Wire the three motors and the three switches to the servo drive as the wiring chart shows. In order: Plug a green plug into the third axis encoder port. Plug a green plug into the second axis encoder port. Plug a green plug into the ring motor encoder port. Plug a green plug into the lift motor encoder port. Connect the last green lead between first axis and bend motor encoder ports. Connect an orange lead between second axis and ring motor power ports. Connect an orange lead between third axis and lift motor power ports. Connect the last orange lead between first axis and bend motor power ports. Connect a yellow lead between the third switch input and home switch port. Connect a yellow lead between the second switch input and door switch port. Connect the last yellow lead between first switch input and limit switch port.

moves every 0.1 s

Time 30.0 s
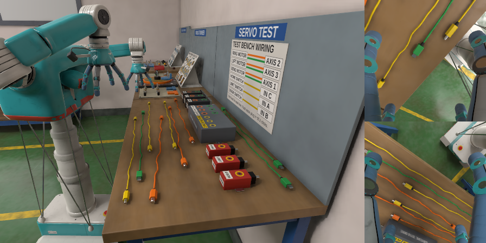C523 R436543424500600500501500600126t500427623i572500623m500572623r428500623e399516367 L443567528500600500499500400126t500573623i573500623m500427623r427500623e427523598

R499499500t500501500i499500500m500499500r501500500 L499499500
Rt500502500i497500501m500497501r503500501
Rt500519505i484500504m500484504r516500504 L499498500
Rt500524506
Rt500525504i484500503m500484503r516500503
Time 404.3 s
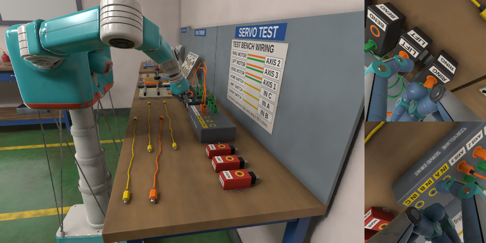C523 R506569458534590528589459523000t500526578i527500624m500526623r515500592e467494379 L488569579543589484410543499000t500474578i528500623m500473624r515500592e408494624

R487500463484496504500 L491500478515506508500
R487500463484495504500t500498507 L492500474515506508500e532499488
R488501463484495505500 L492501472514506507500
R488501461484496505500e493489493 L493501471514506507500
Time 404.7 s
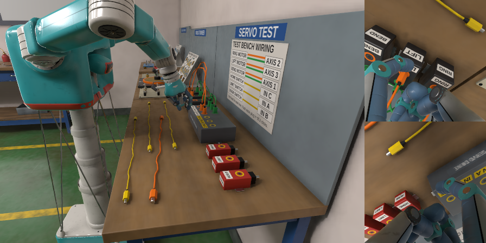C523 R500570441527596508588472538000t500526579i527500624m500526623r516500592e463489375 L484570569532595501406531516000t500474579i528500623m500472624r515500593e421495618

R488501459484496504500 L493502469515506508500
R489501458484495504500 L494502466515507507500
R490503456484495504500 L494502465515506507500
R489503457484495504500 L494501465514506508500
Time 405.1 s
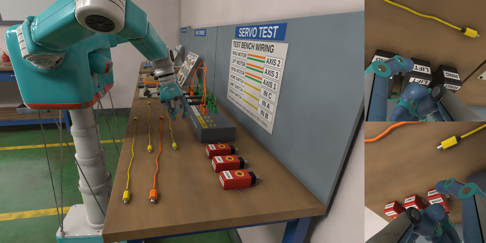C523 R496572422522597486586488549000t500526578i527500624m500526623r515500592e460485370 L482572555522595521406515530000t500474579i528500623m500472624r515500592e441497606

R489503457484495504500t500497506e493495492 L494501465514506508500
R489503456485496504500 L494503465514506507500
R488503457485496504500 L494504465514506506500
R488505457485496504500t500498507 L493504466514505506500
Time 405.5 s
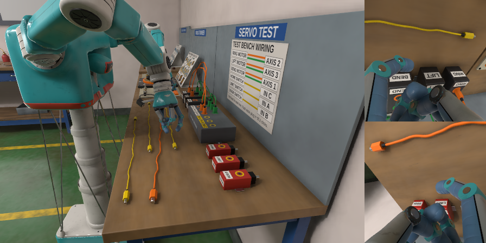C523 R491574402518592465583505556000t500526578i527500624m500526623r516500592e456484365 L480574540514591539409497540000t500474578i528500623m500472624r515500593e457499585

R488506457485496504500e494501492 L492505468514505507500
R488507457485497504500 L491507469513505507500
R488508458485497504500 L490508470513505507500e513504446
R487510459486496504500e496508492 L490511471513505506500e508501443
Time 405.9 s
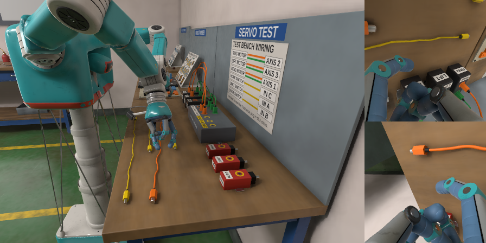C523 R487577385515584449580521557000t500526579i527500624m500526623r516500592e454485362 L477577528509584554412480544000t500474579i528500623m500472624r515500592e465502562

R488513460487496503500e492517486 L492514471512505506500e504503443
R488518461488497503500e495514490 L492519473511505506500e500510447
R490521464489497503500t500497506e495524488 L493521476510505505500
R493527478492498502500 L495528485506503503500
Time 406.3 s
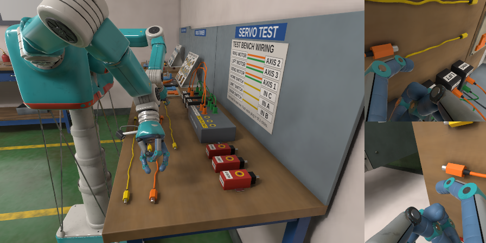C523 R482585365514573433574537556000t500526578i527500624m500526623r515500592e451494357 L473585515506572570419462546000t500474578i528500623m500473624r515500592e465507538

R496531490496499500500 L498530492502501501500
R499526498t500498507 L499526497
R499518500 L499518500500501500500
R499509500 L499508500
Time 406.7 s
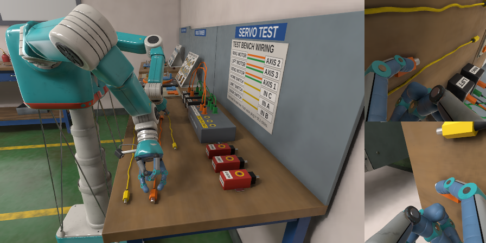C523 R481597362515570430574539555000t500526579i527500624m500526623r516500592e454503358 L473597513506570571420460546000t500474579i528500623m500472624r515500593e464517533

L499501499500500500500
R499498501 L499499500
hold
hold
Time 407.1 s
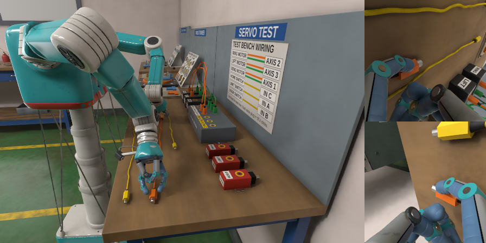C523 R481598362515570430574539555000t500526578i527500624m500526623r515500592e455504358 L473598513506570571420460546000t500474579i528500623m500472624r515500592e464517533

hold
R499499502500499501500 L498500501500499500500
R498501504 L497501502500498500500
R498502503 L498502503
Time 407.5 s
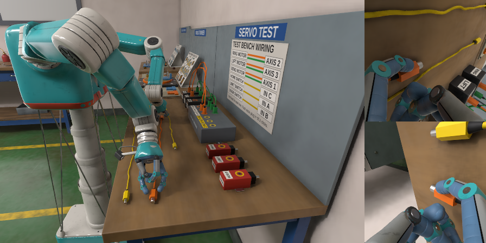C523 R481599363515570430573540556000t500526578i527500624m500526623r516500592e455504359 L472599513505570571420460544000t500474578i528500623m500472624r515500593e464518533

R499503502 L498503502
R499503501 L498504500
R499503501 L499504500
R499502500 L500502500
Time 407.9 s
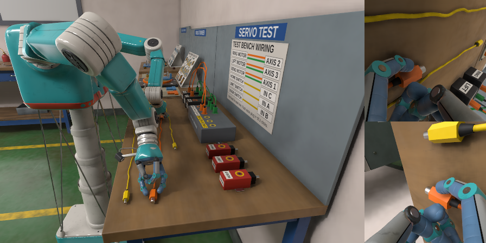C523 R481601364515570430573540556000t500526579i527500624m500526623r516500592e456506360 L472601514505570571420460544000t500474579i528500623m500473624r515500592e464520533

R499501500 L500501501
hold
R499499500 L499499500
R499499501 L499499500
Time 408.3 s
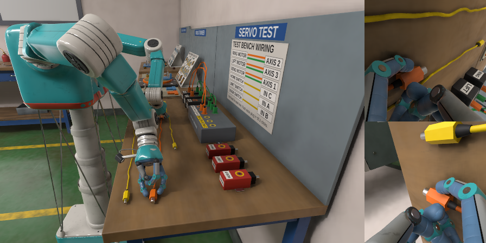C523 R480601364515570430573540556000t500526578i527500624m500526623r515500592e456506360 L472602514505570571420460544000t500474578i528500623m500472624r515500592e464520533

R499500501
L499500500
R500499500
R500499500
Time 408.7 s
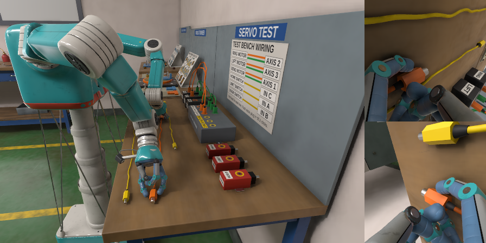C523 R480602364515570430573540556000t500526579i527500624m500526623r516500592e456507360 L472602514505570571420460544000t500474579i528500623m500473624r515500592e463521533

R499499500 L500499500
R499499500 L500500500
R499500500 L499500500
Li502500500
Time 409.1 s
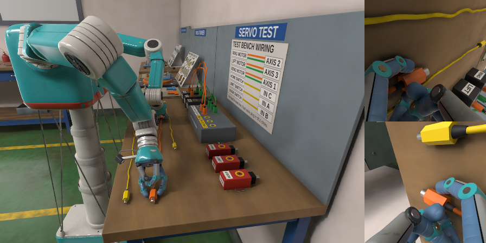C523 R480602364515570430573540556000t500526578i526500623m500526623r515500592e456507360 L472603514505570571420460544000t500474579i527500623m500472624r515500592e463521533

R500498500 Li504500501r503500491
L500498500i506500501
Ri502500500 Li507500502
Ri501500500 Li508500502
Ri502500500
Li508500502
hold
Ri501500500
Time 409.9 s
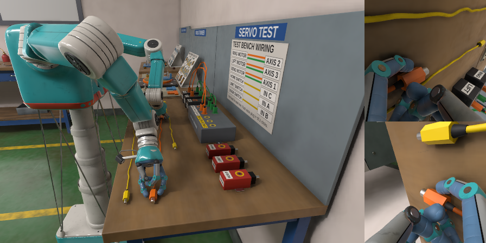C523 R481602364515570430573540556000t500526578i527500623m500526623r516500592e456507360 L472602514505570571420460544000t500474579i528500623m500473624r515500592e463521533

L499498500i507500502
hold
Ri500500501
Li505500501
hold
Ri495500500m500494501 Li504500500
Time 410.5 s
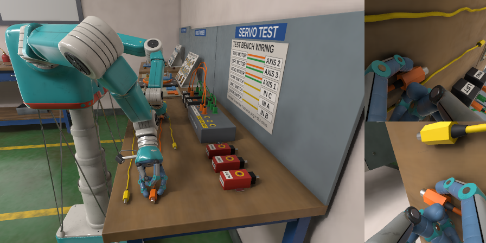C523 R480602364515570430573540556000t500526578i526500624m500526623r516500592e456507360 L472602514505570571420460544000t500474578i529500624m500473624r514500592e464521533

Ri494500501 Li503500500
Ri494500501m500494501 Li502500500
Ri494500501m500493500 Li501500500
Ri493500500m500493500
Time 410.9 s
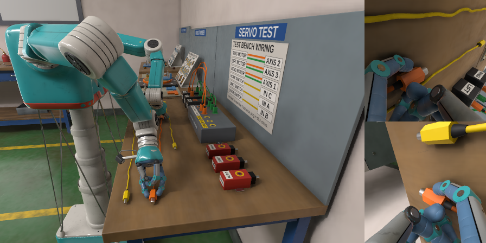C523 R481602364515570430573540556000t500526578i522500626m500521625r516500592e456507360 L472602514505570571420460544000t500474579i529500623m500472624r515500592e464521533

Ri492500499m500492499 L499499500i500500501
Ri491500498m500491498
Ri492500498
Li501500501
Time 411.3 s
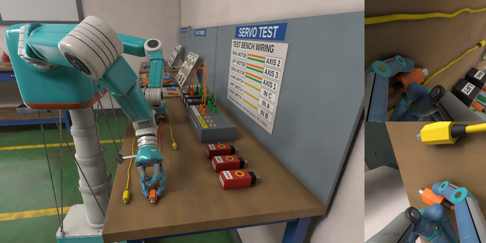C523 R481602364515570430573540556000t500526578i521500626m500521626r516500592e456507360 L472602514505570571420460544000t500474578i527500623m500472624r514500592e463521533

hold
Li502500500
Li503500500
hold
Ri489500497m500489497 Li504500500
Ri487500495m500488496 Li504500500
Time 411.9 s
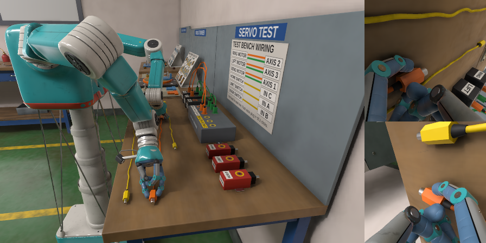C523 R481602364515570430573540556000t500526578i521500627m500520626r515500592e456507360 L472602514505570571420460544000t500474579i528500623m500473624r515500592e463521533

Ri487500496 Li504500500
Ri488500496
Ri489500496 Li504500501
Li503500502
Rm500487495 Li502500502
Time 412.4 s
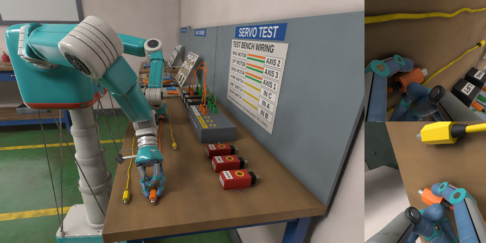C523 R481602364515570430573540556000t500526578i520500626m500521626r516500592e456507360 L472602514505570571420460544000t500474578i528500623m500472624r514500592e463521533

Li501500502
Li501500502
hold
Li502500501
Li503500499
hold
Li498500499m500506501
Li494500501
Lm500507500
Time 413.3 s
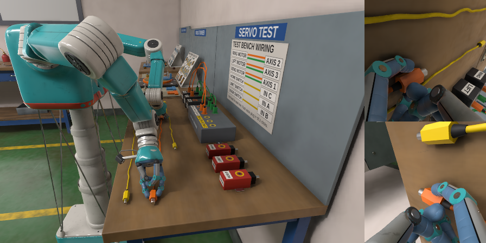C523 R481602364515570430573540556000t500526578i520500626m500521626r515500592e456507360 L472602514505570571420460544000t500474578i526500623m500476625r514500592e463521533

Lm500509499
Li497500500m500509498
Li497500500m500509498
Lm500509498
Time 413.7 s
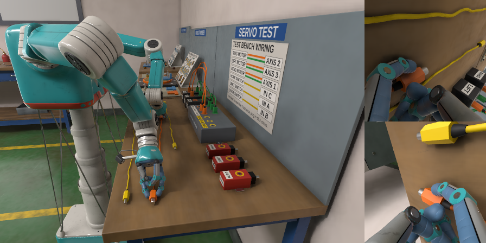C523 R481602364515570430573540556000t500526579i520500626m500521626r516500592e456507360 L472602514505570571420460544000t500474578i525500625m500482624r515500592e463521533

Lm500509498
Lm500510497
Lm500511495
Lm500513494
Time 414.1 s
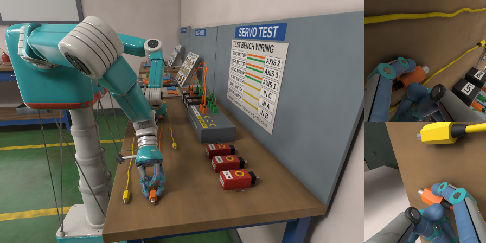C523 R481602364515570430573540556000t500526578i520500626m500521626r515500592e456507360 L472602514505570571420460544000t500474579i525500626m500485624r515500592e463521533

hold
Lm500501499
Lm500501499
Lm500502499
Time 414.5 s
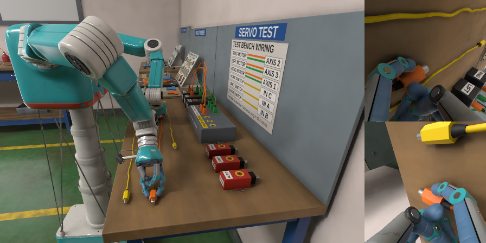C523 R481602364515570430573540556000t500526578i520500626m500521626r516500592e456507360 L472602514505570571420460544000t500474578i526500626m500484624r514500592e463521533

R499497499 L499498500m500505498
L499497500m500508497
R499497499 L499496500m500510497
R499497500
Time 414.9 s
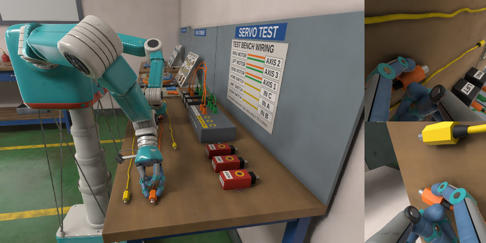C523 R480602364515570430573540556000t500526578i520500626m500521627r516500591e456507360 L472602514505570571420460544000t500474579i526500626m500486623r515500592e464520533

R499497500
hold
hold
hold
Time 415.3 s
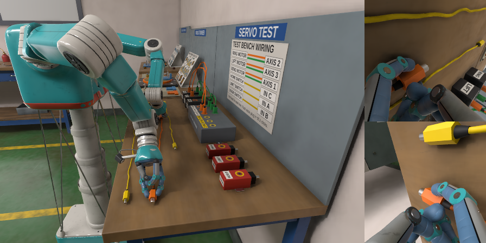C523 R480602364515570430573540556000t500526578i520500626m500521627r516500592e456506360 L472602514505570571420460544000t500475578i527500626m500487624r514500592e464520533

hold
hold
Li489500497m500511496r504500491
Li490500499m500513493
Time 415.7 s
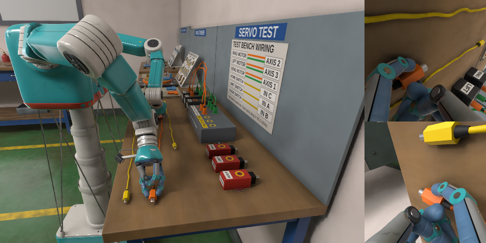C523 R480602364515570430573540556000t500526578i520500626m500521626r516500592e456506360 L472602514505570571420460544000t500475579i526500626m500487624r514500593e464520533

Li491500499
hold
Li489500497m500510495
Li487500496m500508496
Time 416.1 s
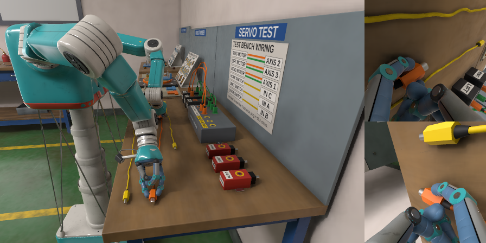C523 R480602364515570430573540556000t500526578i520500626m500521627r515500592e456507360 L472602514505570571420460544000t500475579i527500627m500490621r515500592e464520533

Lm500507497
hold
hold
hold
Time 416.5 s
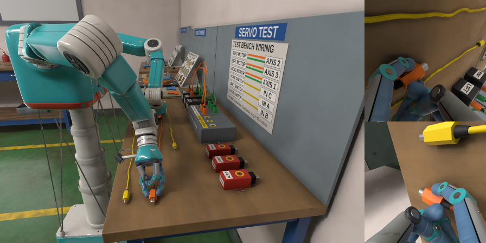C523 R480602364515570430573540556000t500526578i520500626m500521627r516500592e456507360 L472602514505570571420460544000t500475579i526500627m500490622r514500593e464520533

hold
hold
hold
hold
hold
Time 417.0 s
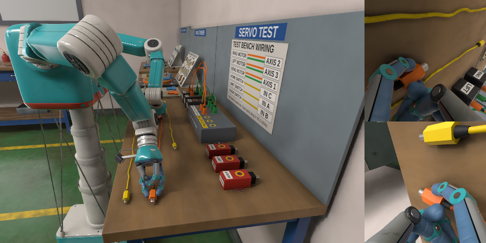C523 R480602364515570430573540556000t500526578i520500626m500521626r515500592e456507360 L472602514505570571420460544000t500475579i526500627m500489622r515500593e464520533

hold
hold
hold
hold
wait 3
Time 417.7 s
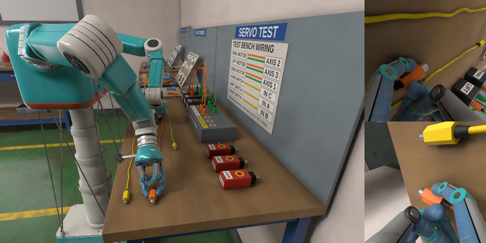C523 R480602364515570430573540556000t500526578i520500626m500521626r516500591e456507360 L472602514505570571420460544000t500475579i525500627m500489622r515500593e464520533

hold
hold
hold
hold
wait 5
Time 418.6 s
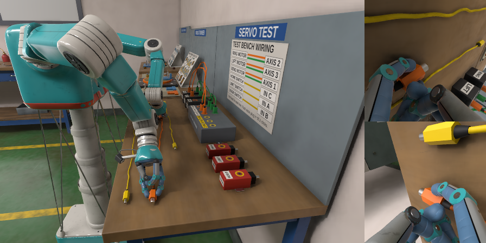C523 R480602364515570430573540556000t500526578i520500626m500521626r516500591e456507360 L472602514505570571420460544000t500475579i525500627m500489622r515500593e464520533

hold
hold
hold
hold
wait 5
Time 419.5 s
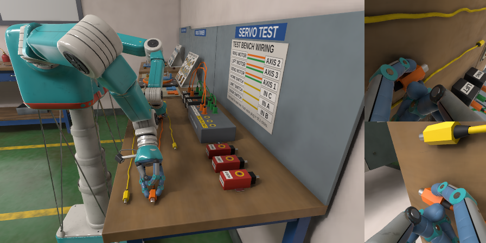C523 R480602364515570430573540556000t500526578i520500626m500521626r516500592e456507360 L472602514505570571420460544000t500475579i525500627m500489622r515500593e464520533

hold
hold
hold
hold
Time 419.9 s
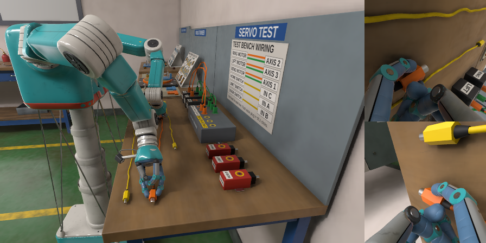C523 R480602364515570430573540556000t500526578i520500626m500521626r516500591e456507360 L472602514505570571420460544000t500475579i524500627m500489622r515500593e464520533

hold
hold
hold
hold
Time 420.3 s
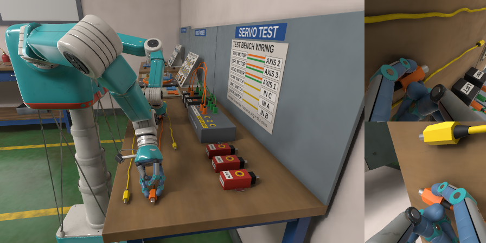C523 R480602364515570430573540556000t500526578i520500626m500521626r516500592e456507360 L472602514505570571420460544000t500475579i524500626m500489622r515500593e464520533

hold
hold
hold
hold
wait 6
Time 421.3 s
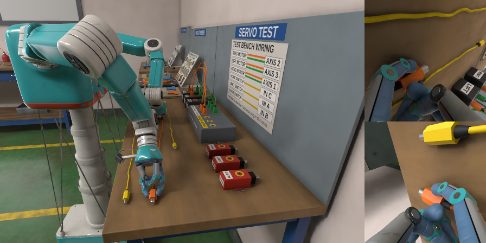C523 R480602364515570430573540556000t500526578i520500626m500521626r516500592e456507360 L472602514505570571420460544000t500475579i524500626m500489622r515500593e464520533

hold
Li506500499m500494500r504500492
hold
Li506500499m500494500
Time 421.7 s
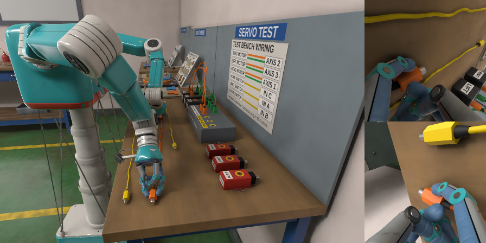C523 R480602364515570430573540556000t500526578i520500626m500521626r516500591e456507360 L472602514505570571420460544000t500474579i527500625m500485622r515500593e464520533

Li505500498m500494499
Li500500498m500494499
Li498500498m500492500
Li497500499m500492501
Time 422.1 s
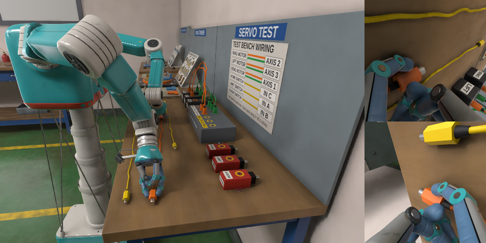C523 R480602364515570430573540556000t500526578i520500626m500521626r515500592e456507360 L472602514505570571420460544000t500474580i529500623m500479621r515500593e464520533

Lm500495502r503500492
hold
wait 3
L499498499500499501500
L499498499500499502500
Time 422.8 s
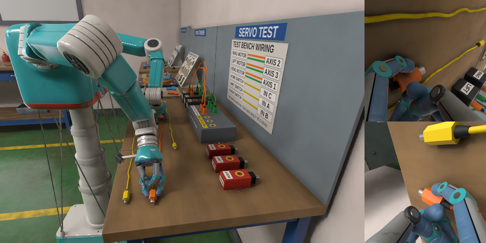C523 R480602364515570430573540556000t500526578i520500626m500521626r516500591e456507360 L472602514504570571420460544000t500474579i527500623m500474623r515500593e464520533

L500499499500500502500
L500500499500500502500
L500499499500500502500r503500492
L500499499499500502500r503500491
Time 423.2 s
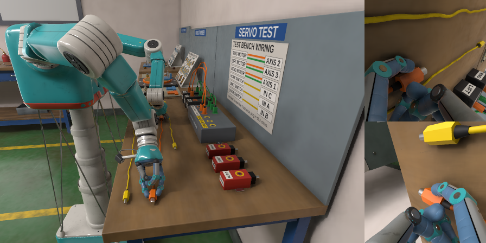C523 R480602364515570430573540556000t500526578i520500626m500521626r516500592e456507360 L472602513501570571421457544000t500474579i527500623m500474623r515500592e463521533

L499499498499500502500
L499499499500500502500
hold
hold
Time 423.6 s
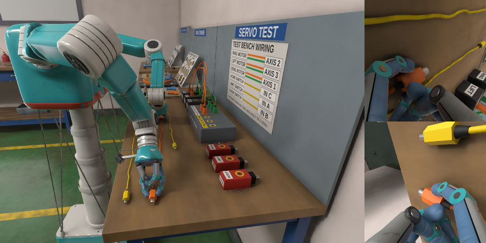C523 R480602364515570430573540556000t500526578i520500626m500521626r516500591e456507360 L472602513499570571422455544000t500474579i527500623m500474623r515500592e463522533

hold
Li494500501m500506501
hold
Li494500501m500506501
Li493500500m500507500
Li493500500m500507500
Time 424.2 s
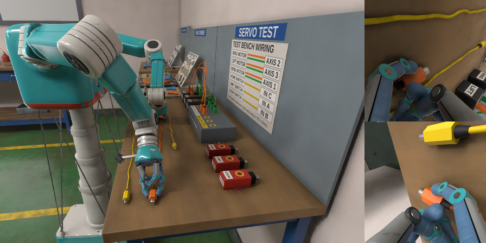C523 R480602364515570430573540556000t500526578i520500626m500521626r516500592e456507360 L472602513499571571422455544000t500474579i523500625m500478625r515500592e463522533

Li493500500m500507500
Li492500499m500509498
Li491500498m500509498
Lm500508498
Li492500498
hold
hold
Li488500496m500512496
Li487500495m500513495
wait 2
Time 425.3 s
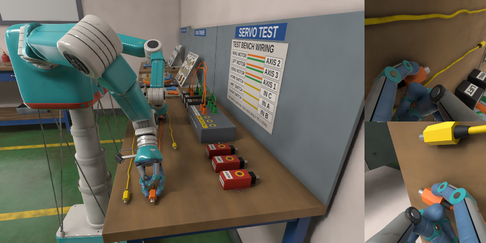C523 R480602364515570430573540556000t500526578i520500626m500521626r516500592e456507360 L472602512499571571422455544000t500474579i520500626m500480626r514500592e463522533

Li488500496
Lm500512496
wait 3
R501492501500500503500 L499493500500501501500
R502485503501501505500 L499485499499502502500
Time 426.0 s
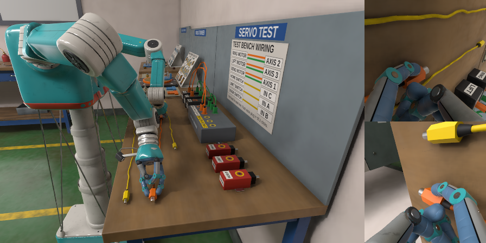C523 R481600364513571431572542556000t500526578i520500626m500521626r516500592e456506360 L472600512499571571423454545000t500474579i518500626m500481626r515500592e463521533

R502478506502502507500 L499477499497502504500
R502473509503503509500 L499471499496502505500
R505469514505504509500 L500468503493500504500
R506469519508504508500 L500469508490498503500
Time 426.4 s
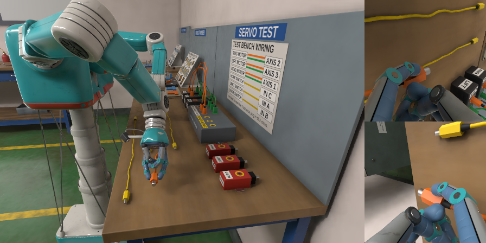C523 R482589369500576435569547555000t500526578i520500626m500521626r516500592e455498360 L472589513496577564426454550000t500474578i517500626m500481626r514500593e465513539

R505472524511503505500 L500472514488497501500
R504476526513504502500 L500476519487496499500
R504480525514504500500e496494498 L500480522486495498500e497478547
R504483524514504499500e494488497 L500483523486495497500
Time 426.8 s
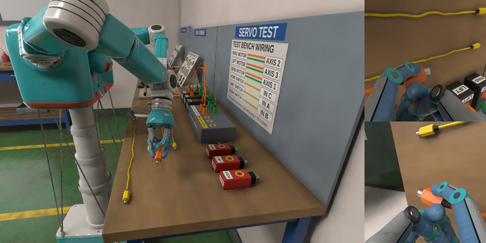C523 R484580381495587451571538560000t500526578i519500626m500521626r516500591e453493358 L472580521494588547422467553000t500474579i517500626m500481626r515500592e465503559

R504485525515504498500 L500485523486495497500
R504485526515504498500 L499486523487495497500
R505484526514505497500 L500486523487495497500
R505485528514505497500 L501487523487495496500
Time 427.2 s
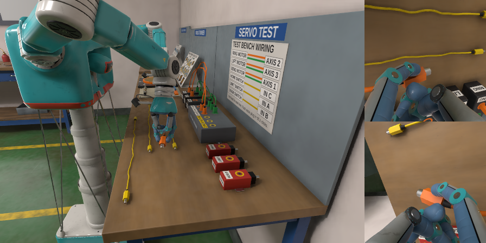C523 R487574393495596472576522561000t500526578i519500626m500521626r516500592e450489357 L472574531496596527417482553000t500474579i517500626m500481626r514500592e459497580

R505486531514505498500 L501487524487496496500
R506486533514505498500 L501487524487496497500
R507487533513504498500 L502488522487496497500
R507487533513504498500e505497506 L502489522488496497500
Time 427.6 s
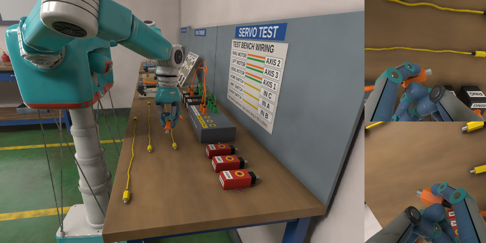C523 R490569408497600492580507559000t500526578i519500626m500520626r516500592e451488358 L473570540501600508413497550000t500474579i517500626m500481626r514500592e447495598

R507487534512505498500 L504489522488496497500
R508487534512506498500 L504490522488495496500
R508487534512506498500 L504490521489495496500
R507487534512506497500 L503490521490496497500
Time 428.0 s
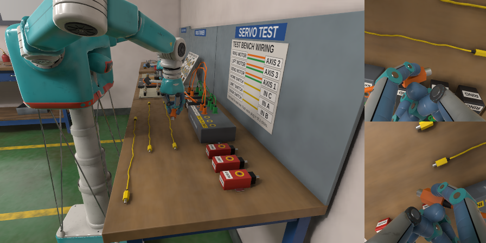C523 R493564424500599511585495552000t500526578i519500626m500520626r516500592e454488361 L475566550506599491410510543000t500474579i517500626m500481626r515500592e434494611

R508489534511506497500 L504491520490496496500
R508491534511506497500e508500511 L506493520490495496500
R508493535510506497500 L506494518490495496500e475497513
R507493536510507497500 L506494517491495495500
